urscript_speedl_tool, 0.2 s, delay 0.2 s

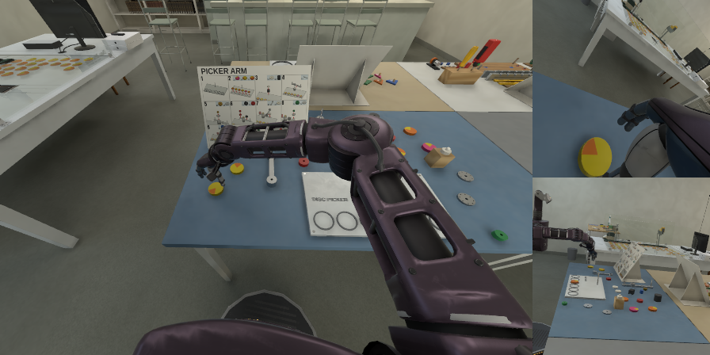R -173 445 358, 0 100 0, -87 0 48, 66, tips 12 0 104, 20 79 105, 6 78 105, -8 34 55, -18 33 50. Base. Camera 512, 0 78 63, 100 0 0

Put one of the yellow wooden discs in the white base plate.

speedl(in_tool([0.000, 0.000, 0.000, 0.00, 0.00, 0.00]), a=5)
rq_move(46)
set_thumb([0.000, 0.000, 0.000])
set_index([0.000, 0.000, 0.000])
set_middle([0.000, 0.000, 0.000])
set_ring([0.000, 0.000, 0.000])
set_little([0.000, 0.000, 0.000])
set_base([0.000, 0.000, 0.00])
